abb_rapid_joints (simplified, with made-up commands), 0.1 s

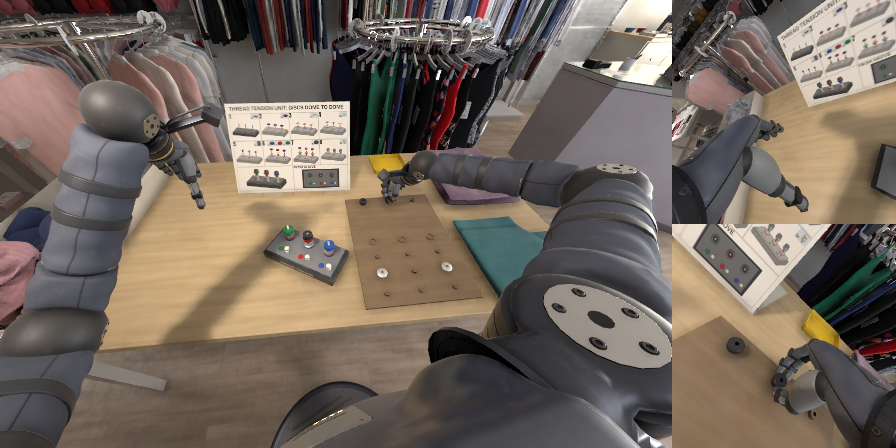R joints 77 77 -94 94 59 -44 46, 556 -482 30, 0 0 -100, 97 -25 0, 17, tips 16 32 124, 24 65 125, 6 63 124, -10 43 56, -22 42 51. L joints 66 7 -38 92 24 -111 41, 609 47 238, 0 0 -100, -100 0 0, 96, tips 15 12 123, 21 -106 124, 4 -106 125, -13 -107 122, -28 -104 102. Torso joints 658. Base. Camera 120 -37 548, 59 -32 -74, -47 -88 0
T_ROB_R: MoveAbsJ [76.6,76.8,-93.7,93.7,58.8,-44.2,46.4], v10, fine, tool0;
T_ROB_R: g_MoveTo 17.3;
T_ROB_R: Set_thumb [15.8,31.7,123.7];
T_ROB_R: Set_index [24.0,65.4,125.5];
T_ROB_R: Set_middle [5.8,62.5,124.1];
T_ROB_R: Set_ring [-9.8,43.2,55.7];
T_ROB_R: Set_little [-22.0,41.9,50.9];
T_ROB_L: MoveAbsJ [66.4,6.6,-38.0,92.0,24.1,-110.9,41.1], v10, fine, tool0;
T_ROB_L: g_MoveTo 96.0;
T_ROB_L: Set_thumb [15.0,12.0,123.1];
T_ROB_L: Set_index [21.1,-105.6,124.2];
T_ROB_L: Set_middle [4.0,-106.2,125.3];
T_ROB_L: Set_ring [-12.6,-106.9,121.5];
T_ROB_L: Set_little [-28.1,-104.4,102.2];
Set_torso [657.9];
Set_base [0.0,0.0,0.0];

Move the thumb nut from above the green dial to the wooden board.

T_ROB_R: g_MoveTo 3.2;
T_ROB_R: Set_thumb [15.8,33.7,123.7];
T_ROB_R: Set_index [24.0,63.4,125.5];
T_ROB_R: Set_middle [5.8,61.5,124.1];
T_ROB_R: Set_ring [-9.9,43.4,55.4];
T_ROB_R: Set_little [-21.3,41.0,51.8];
T_ROB_L: MoveAbsJ [66.4,6.6,-38.0,91.9,24.1,-110.9,41.1], v10, fine, tool0;
